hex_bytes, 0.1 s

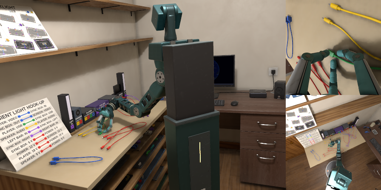R -326 586 1459, -35 80 -48, 46 60 66, 24, tips 0 -21 153, 18 10 152, -18 10 152. Base. Camera 1426, -2 25 97, 100 9 0

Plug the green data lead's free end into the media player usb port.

800800800800800800F82800800800800800800800800800800800800
